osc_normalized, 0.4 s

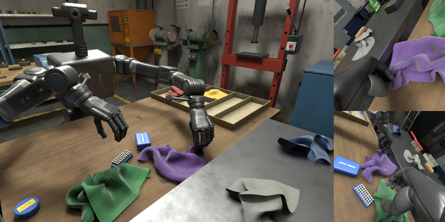R 583 -167 940, 4 3 -100, 76 64 5, 40, tips 15 19 124, 21 74 125, 4 74 125, -13 75 122, -28 77 109. L 739 85 845, 5 -4 -100, -80 60 -7, 0, tips 17 -44 122, 21 -59 126, 3 -54 124, -12 -51 122, -28 -53 109. Base. Camera 1093 -429 1272, -64 65 -42, 72 70 -2

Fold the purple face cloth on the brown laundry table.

[-0.001, 0.002, 0.001, 0.000, 0.000, 0.000, 0.17, 0.000, 0.000, 0.000, 0.000, 0.000, 0.000, 0.000, 0.000, 0.000, 0.000, 0.000, 0.000, 0.000, 0.000, 0.000, -0.085, 0.178, 0.119, -0.044, -0.039, -0.097, 1.00, -0.001, -0.015, -0.002, -0.003, 0.011, -0.001, 0.000, 0.000, 0.000, 0.000, 0.006, 0.000, 0.000, 0.000, 0.000, 0.000, 0.000, 0.000]
